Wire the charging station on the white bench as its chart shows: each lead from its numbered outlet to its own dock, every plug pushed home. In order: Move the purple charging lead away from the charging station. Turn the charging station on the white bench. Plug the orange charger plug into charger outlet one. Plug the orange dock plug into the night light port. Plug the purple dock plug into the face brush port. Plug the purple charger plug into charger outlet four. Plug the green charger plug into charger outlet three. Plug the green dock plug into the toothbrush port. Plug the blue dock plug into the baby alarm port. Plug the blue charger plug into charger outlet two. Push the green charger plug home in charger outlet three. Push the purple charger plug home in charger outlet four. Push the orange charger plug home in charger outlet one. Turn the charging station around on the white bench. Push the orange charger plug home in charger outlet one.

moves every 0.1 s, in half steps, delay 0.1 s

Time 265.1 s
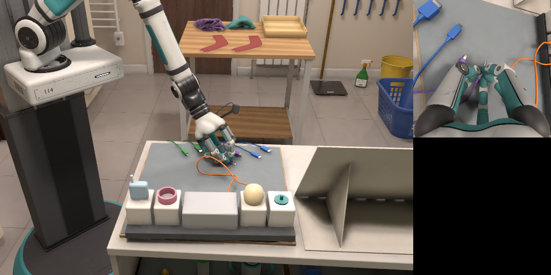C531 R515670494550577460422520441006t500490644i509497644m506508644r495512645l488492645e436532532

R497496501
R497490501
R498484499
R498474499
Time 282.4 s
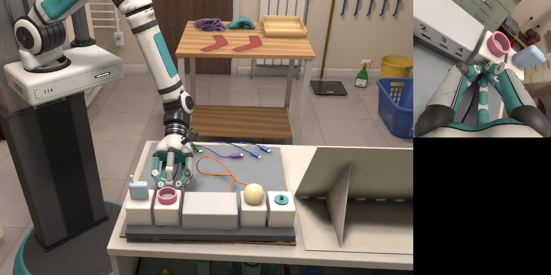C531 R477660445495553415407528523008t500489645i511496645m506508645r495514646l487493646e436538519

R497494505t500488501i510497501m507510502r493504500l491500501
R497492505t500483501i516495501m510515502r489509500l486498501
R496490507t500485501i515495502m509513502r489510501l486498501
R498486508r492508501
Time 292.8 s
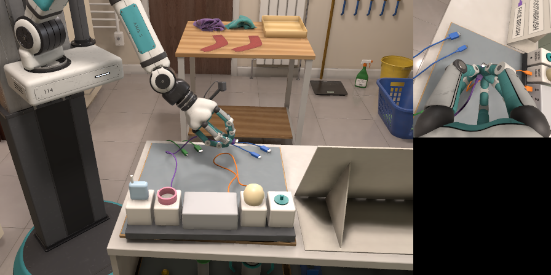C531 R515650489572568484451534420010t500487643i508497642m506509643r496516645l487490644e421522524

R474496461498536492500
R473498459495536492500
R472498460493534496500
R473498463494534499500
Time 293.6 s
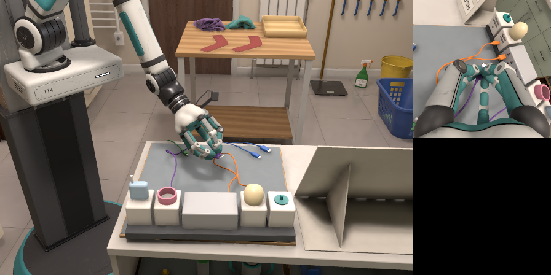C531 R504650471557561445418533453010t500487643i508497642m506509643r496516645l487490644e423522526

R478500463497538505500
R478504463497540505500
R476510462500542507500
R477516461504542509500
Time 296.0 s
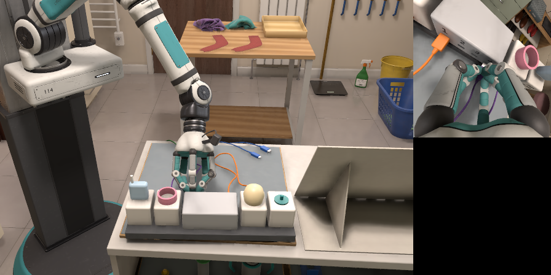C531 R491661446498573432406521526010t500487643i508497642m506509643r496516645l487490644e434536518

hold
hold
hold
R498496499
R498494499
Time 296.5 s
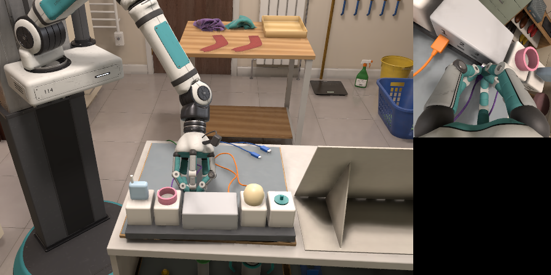C531 R491661445498573432406521526010t500487643i508497642m506509643r496516645l487490644e434537518

R498496496
Rr503486494
R498498496
R497498501
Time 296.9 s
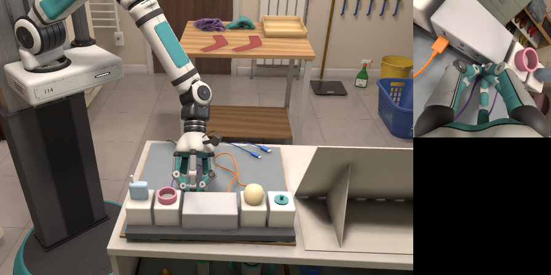C531 R491661445498573432406521526010t500487643i508497642m506509643r496516645l487490644e434537518

hold
hold
hold
hold
R499498495
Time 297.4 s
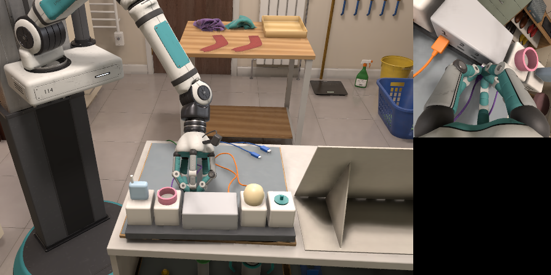C531 R491661445498573432406521526010t500487643i508497642m506509642r496516645l487490644e434537518

R500498493
R498498492
hold
hold
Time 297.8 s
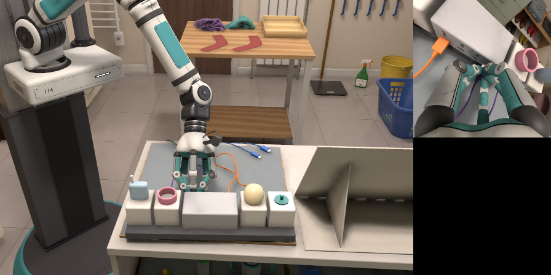C531 R491661445498573432406521526010t500487643i508497642m506509642r495516645l487490645e434537517

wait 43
R498498496
R498498499
R497500498
hold
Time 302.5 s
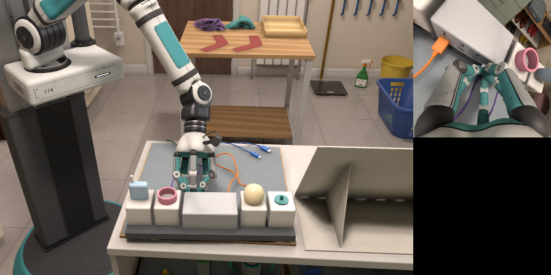C531 R491661445498573432406521526010t500487643i508497642m506509643r495516645l487489644e434537517

R495498497
R497498493
R495498492
R495496492
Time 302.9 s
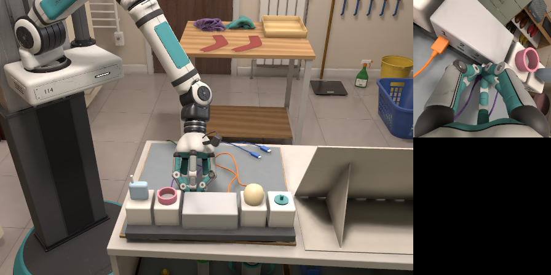C531 R491661445498573432406521526010t500487643i508497642m506509642r495516645l487489645e434537517

R496496491
hold
hold
hold
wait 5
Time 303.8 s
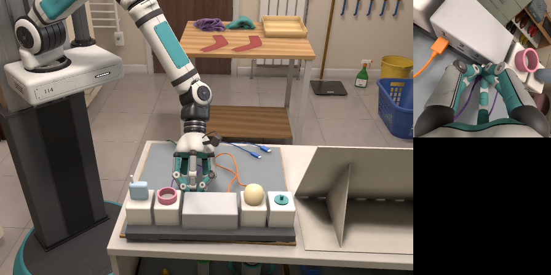C531 R491661445498574432406521526010t500487643i508497641m506509642r495516645l486489645e434537517

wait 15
R495498497
R496498500
R496498502
R495498504
hold
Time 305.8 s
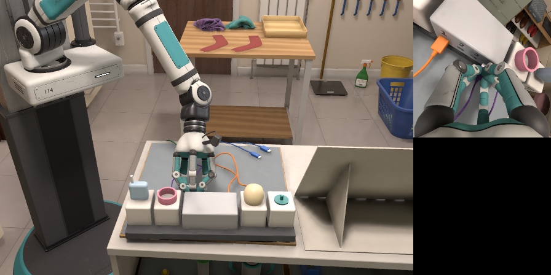C531 R491661445498573432406521526010t500487643i508497642m506509642r496516645l487489645e434537517

hold
R497498501
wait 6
R496500502
hold
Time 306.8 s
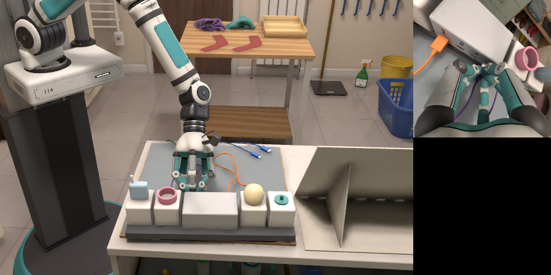C531 R491661445498573432406521526010t500487643i508497642m506509642r496516645l487489644e434536518

R497500501
hold
R498498499
R499498497
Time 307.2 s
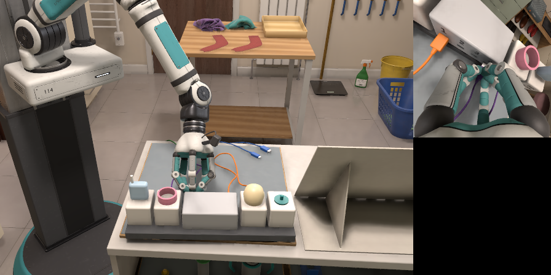C531 R491662445498573432406521526010t500487643i508497642m506509642r496516645l487489644e434537518

R498498496
R496498495
hold
R498498496
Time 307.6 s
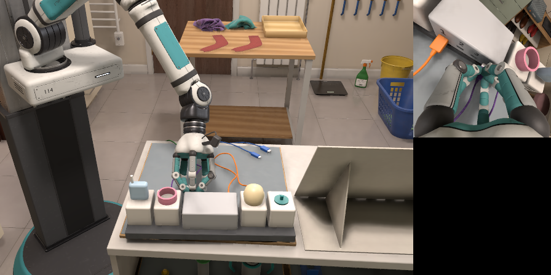C531 R491662445498573432406521526010t500487643i508497642m506509642r496516645l487490644e434537517

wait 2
R498498496
R499498495
R498498492
hold
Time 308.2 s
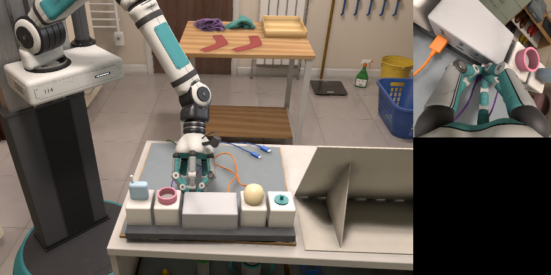C531 R491662445498573432406521526010t500488643i508497642m506509642r496516645l487490644e434537517

hold
hold
R497498501
hold
hold
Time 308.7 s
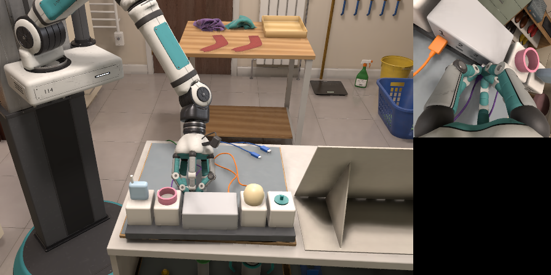C531 R491662444498573432406521526010t500488643i508497642m506509643r496516645l487490644e434537517

hold
hold
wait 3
R497498498493500500500
R498496499486500501500
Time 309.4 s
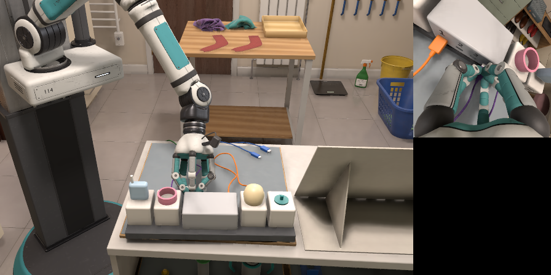C531 R491662444498573432406521526010t500488643i508497642m506509642r496516645l487490644e434537517

R498496499484500500500
R497498498484500500500
R497498498484500500500
R498498499486500501500
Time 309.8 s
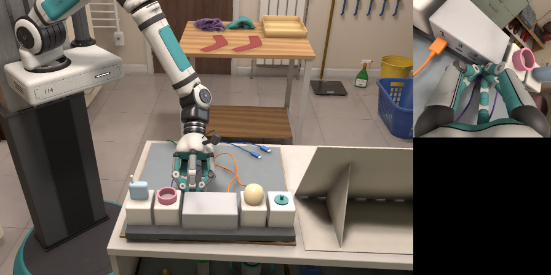C531 R491661444497566425406523524010t500488643i508497642m506508642r496516645l487490644e436539518

R498498496490500501500
hold
hold
Rt500504498l511510493
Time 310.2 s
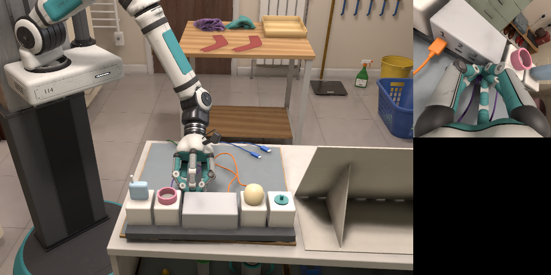C531 R491661444497561420405524522010t500488643i508497642m506508642r496516645l487490644e438540519

hold
Rr503486493l510510494
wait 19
R498500496t500509495i489504492m492489491r507480487l517513488
R497500493t500513492i484506488m489484487r510475482l523515483
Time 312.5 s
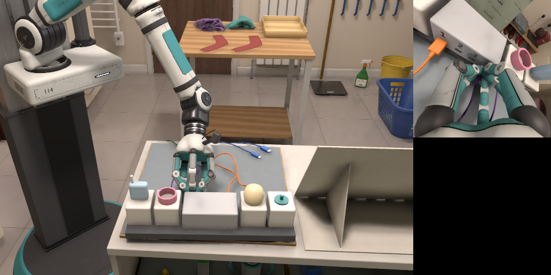C531 R491661444497561420405524522010t500488643i508497641m506508642r496516645l487490645e438540519

R497500493t500513492i483506487m489484486r511475482
R497500493l523515483
R497502493t500512492
hold
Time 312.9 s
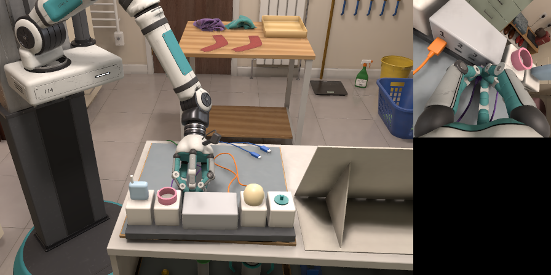C531 R491661444497560420405524522007t500490642i506498640m505508642r497515644l488489644e438541519

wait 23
Rt500518487i476508479m484477477r515469473l530519473
R496500491t500520485i474508477m482475475r516468470l532520470
R497500489m482475474r516467470
R497500489i475508477l532521470
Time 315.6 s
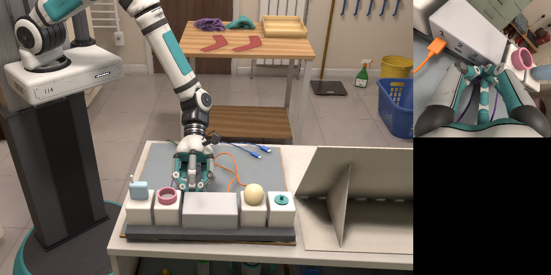C531 R491662444497560420405524522006t500490642i505498640m506508642r497514644l489489644e438541519

R496500488
R497502486r516468470
R497502486
R497502489
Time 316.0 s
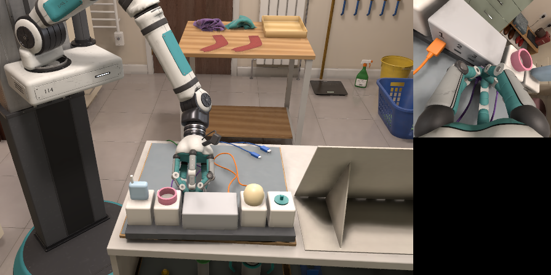C531 R491662443497560420405524522006t500490642i505498640m506508642r497514644l489489644e438541518

Rt500520485
R497502489
hold
hold
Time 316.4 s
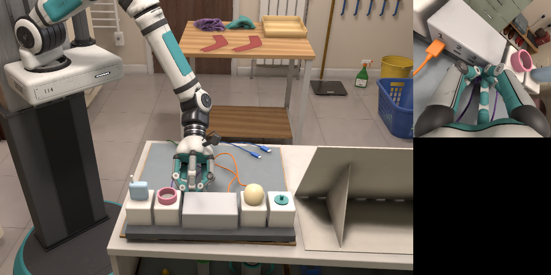C531 R491661443497560420405524522006t500491642i505499640m506508642r497514644l489489644e438541518

R496500491494500499500t500515489i481506484m485479481r513472477l527519477
R497498493488500500500t500510494i487504491m489485488r509478485l520516485
R496496495486500501500t500505497i494502496m494490494r505483491l513513491
R497492498486500501500t500502498i497501498m496493496r502486493l510512493
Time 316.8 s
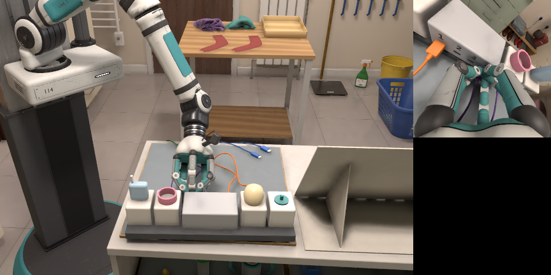C531 R491661443497557418405525521007t500490642i505499640m505508642r497514644l489489644e439542519

R495494497488500500500t500501500i499500500m497496498r501488495l508510496
Rt500501500i500501500m498497498r500489495l506510496
R497498501500500500500t500501500i501500501m499498499r500491496l505509497
Rr501490496
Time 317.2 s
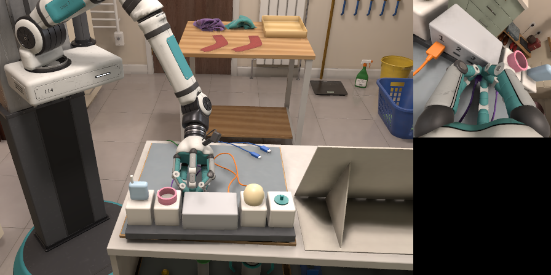C531 R491660443497551414405526519010t500488644i507497642m506509643r495515646l487488646e440543520

Ri500501500r501490496
hold
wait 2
R495494504t500501500i501500501m499498499r500491497l505509497
R493492508t500500501m499499499r500492497l504509497
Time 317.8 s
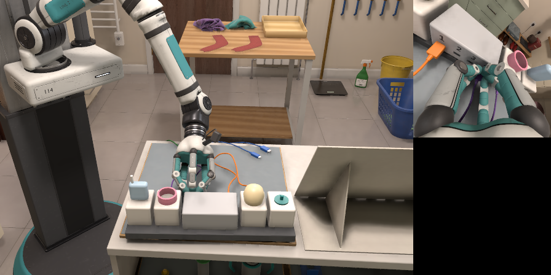C531 R491660443497552415405526519011t500487644i508497642m507509644r495516646l487489646e440543520

R493492508i502500501m500499500r500492497l504509497
Rt500501500i501500501r500492497l505509497
hold
hold
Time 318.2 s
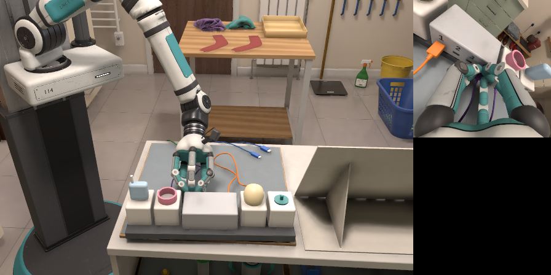C531 R490660444497552415405526519012t500487646i509497643m507510644r494516646l485488647e440542520

R497496505t500500499i502500501m500499500r500494498l504508497
R496494507t500494500i508498502m503505501r496499499l498506498
R497492510t500487501i516495503m508511502r491506500l490503499
R498488511t500485501i517494502m510513501r490508499l488500499
R497486512t500489501r490508500l489500499
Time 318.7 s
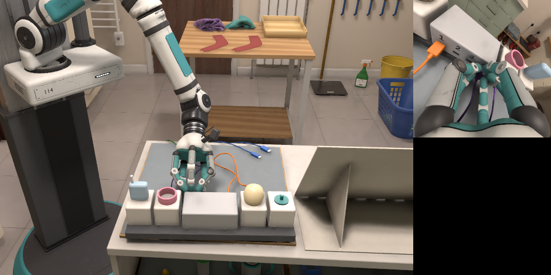C531 R490659445497552414405526519021t500481646i516495645m510514645r492518646l482489647e440541521

R497484512r494505500l492501500
R497482517l497501500
R497480521r499500500
R498468527
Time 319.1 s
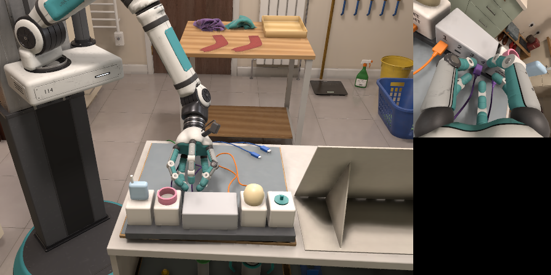C531 R490656448497552415405526519044t500470647i528491646m518524646r482525646l471491646e439539523

R499462530
R498472520
R496490507
hold
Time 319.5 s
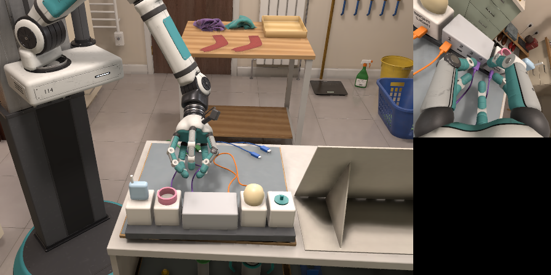C531 R490650453497552415405526519044t500470647i528490646m518524646r482524646l471491646e436534527

hold
hold
hold
hold
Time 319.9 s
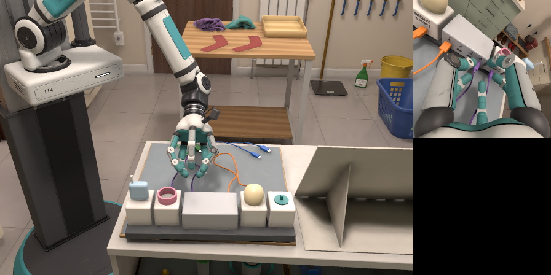C531 R490650453497552415405526519044t500470647i528490646m518524646r482524646l471491646e436534527

R497490501
R498482503
R499474518502496501500
R502470536506490501500
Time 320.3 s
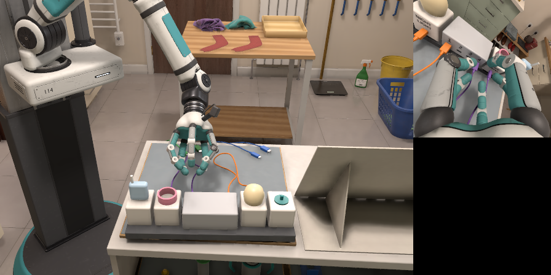C531 R490647454497552415405526519044t500470647i528490646m518524646r482524646l471491646e435533527

R503472562511484502500
R502478583512478503500t500499500i501500500m500501500
R501486596515474502500
R501492600517472503500
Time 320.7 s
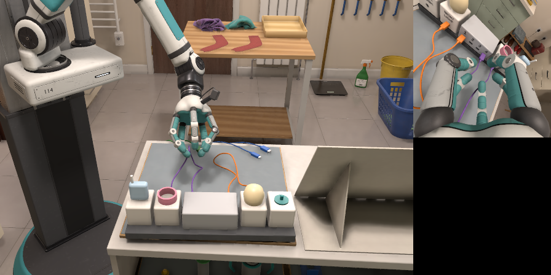C531 R492643469508558419403523507044t500470647i528490646m518524646r482524646l471491646e429525534

R500498605519472504500
R499504607519472504500r500501500l499500500
R498510606517472503500
R498518601517472503500
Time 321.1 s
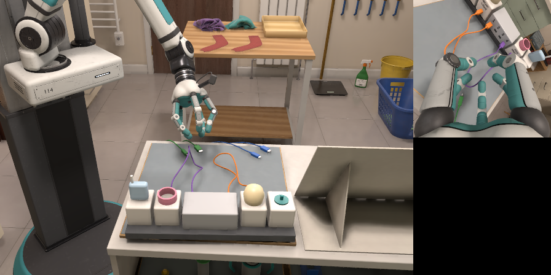C531 R493643492522568430403521489045t500469647i529490646m518525646r482525646l471491646e421517542

R498530585516476505500
R500538567511480504500
R500548542508488502500
R498550522506494501500
